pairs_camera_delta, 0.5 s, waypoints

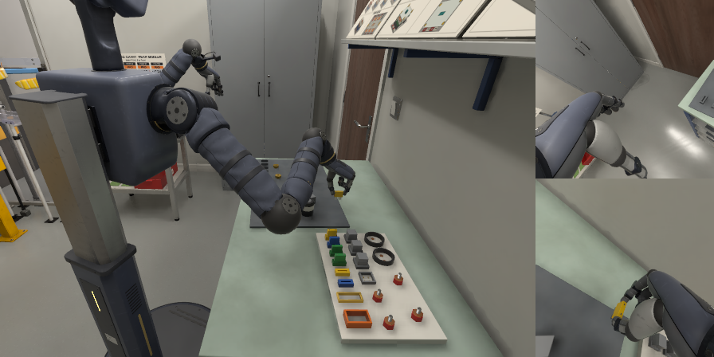R 248 46 951, 0 89 46, 100 1 -1, 13, tips 17 27 124, 16 65 125, 7 45 62, -10 43 56, -22 42 51. L -246 -380 1259, 0 89 45, -39 41 -82, 96, tips 15 12 123, 21 -106 124, 4 -106 125, -13 -107 122, -28 -104 102. Base. Camera 572, 0 -89 -45

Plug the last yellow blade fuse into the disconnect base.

R: position x=-20 y=+55 z=-106 rotation rx=-0.4 ry=+0.1 rz=+0.1 grip=-13 thumb thumb_x=+1 thumb_y=+17 thumb_z=-5 index index_x=+2 index_y=-17 index_z=-5 middle middle_x=+0 middle_y=+0 middle_z=+0 ring ring_x=+0 ring_y=-1 ring_z=+0 little little_x=+0 little_y=+0 little_z=+0 | L: position x=+0 y=+0 z=+0 rotation rx=+0.1 ry=+0.0 rz=+0.0 | base forward=+0 left=+0 turn_left=+0.0
